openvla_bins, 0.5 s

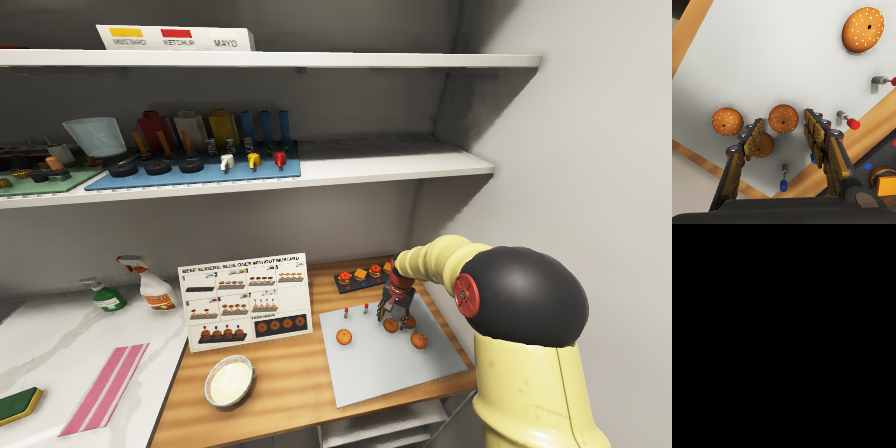R 203 347 816, 0 82 57, -83 -32 46, 66. Base. Camera 807, 0 -82 -57

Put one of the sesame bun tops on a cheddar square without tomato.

130 135 135 128 128 128 127 128 128 128
